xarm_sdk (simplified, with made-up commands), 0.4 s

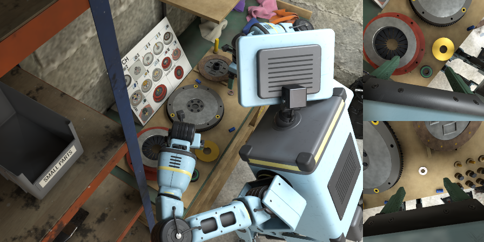R 433 -254 120, 0 0 -100, 0 -100 0, 92. L 422 190 172, 15 -30 -94, -89 -45 0, 110. Base. Camera 89 724 1237, 31 -48 -82, -84 -55 0
right.set_servo_cartesian([433.0, -253.6, 120.3, 179.8, -0.1, -0.2])
right.set_gripper_position(712)
left.set_servo_cartesian([422.3, 190.1, 172.3, 179.9, -19.8, -63.0])
left.set_gripper_position(850)
base.move(0.0, 0.0, 0.0)

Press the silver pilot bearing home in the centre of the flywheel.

right.set_servo_cartesian([439.4, -254.9, 75.6, 179.8, -0.1, 0.3])
right.set_gripper_position(448)
left.set_servo_cartesian([422.2, 189.8, 172.1, 179.9, -19.8, -63.0])
